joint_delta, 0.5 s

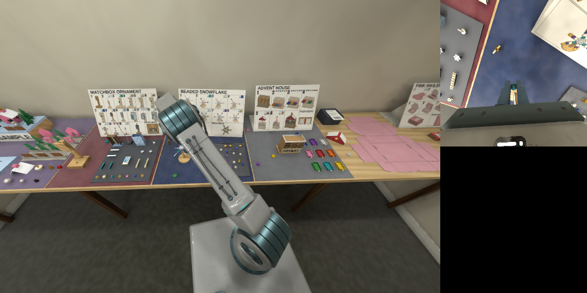R joints -35 52 -20 68 18 62 -6, 648 261 103, 0 0 -100, 34 -94 0, 12. Torso joints 505. Base. Camera 1 134 713, 65 -14 -75, -21 -98 0

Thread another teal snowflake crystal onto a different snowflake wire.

R493481500537498482497497 B500500500
